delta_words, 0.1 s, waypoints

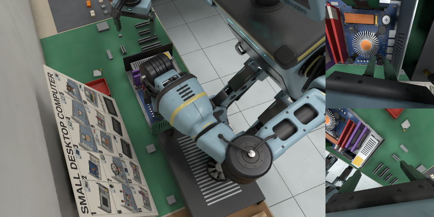R -108 685 721, 0 100 0, -96 0 26, 110. L -28 784 460, 0 100 0, 20 0 -98, 23. Base. Camera 1641, -2 86 51, 100 2 0

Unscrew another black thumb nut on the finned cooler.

R left 1 tipaway 0 L near 1 cw 42 B500500500
